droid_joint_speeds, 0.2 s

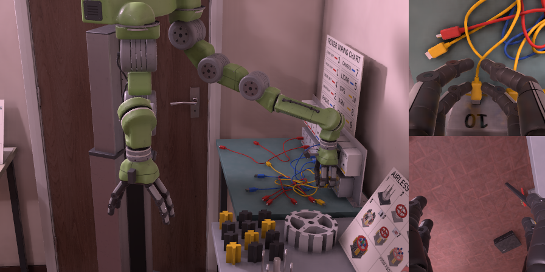R joints 63 4 78 35 108 162 41, 296 -618 265, 0 0 -100, 100 7 0, 126, tips 18 -74 147, 18 74 147, -18 74 147, -18 -74 147. L joints -4 43 19 17 30 -96 -31, 650 152 48, -1 -1 -100, -45 90 -1, 7, tips 19 12 146, 18 -12 147, -18 -13 147, -18 13 147. Torso joints 817. Base. Camera 847 -1629 918, -33 87 -37, 93 36 1

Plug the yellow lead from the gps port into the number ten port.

[0.00, 0.00, 0.00, 0.00, 0.00, 0.00, 0.00, 0.00, 0.000, 0.000, 0.000, 0.000, 0.000, 0.000, 0.000, 0.000, 0.000, 0.000, 0.000, 0.000, 0.00, 0.02, -0.02, 0.00, 0.00, 0.01, -0.01, 0.94, 0.000, 0.000, 0.000, 0.000, 0.000, 0.000, 0.000, 0.000, -0.005, 0.000, -0.002, -0.005, 0.000, 0.000, 0.000, 0.00]
